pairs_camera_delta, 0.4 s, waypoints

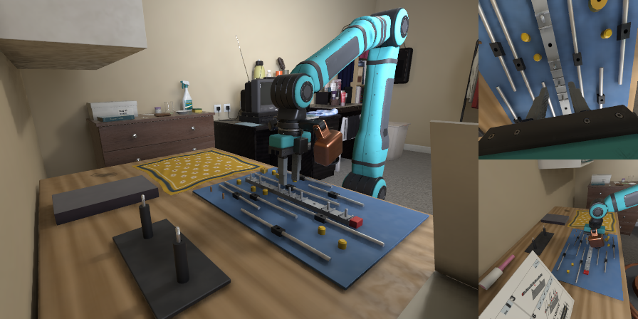R 134 50 679, 2 96 27, 79 -18 58, 39. Base. Camera 303, -3 -96 -27

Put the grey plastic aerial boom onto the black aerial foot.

position x=+4 y=+43 z=+12 | base forward=+0 left=+0 turn_left=+0.0
